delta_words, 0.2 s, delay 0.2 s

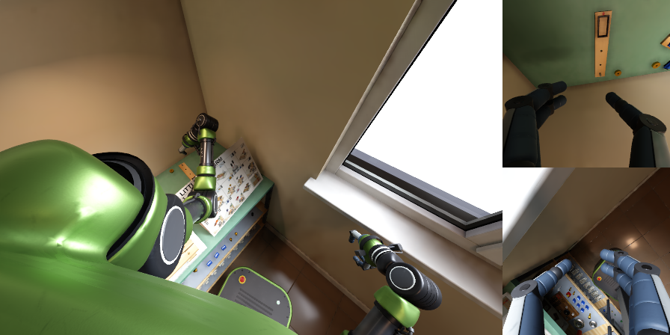R 385 673 138, 13 97 22, 21 19 -96, 41, tips 0 -30 145, 12 28 147, -12 29 147. L -318 657 619, -31 91 29, -82 -10 -56, 57, tips 0 38 146, 12 -36 146, -12 -37 146. Base. Camera 1655, 0 79 61, 100 0 0

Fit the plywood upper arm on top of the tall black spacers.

R right 0 tipaway 0 open 1t500501500i500500500m500501500 L left 10 down 23 away 14 tipnear 23 cw 8 tipright 4 open 1t500500500i500499500m500500500
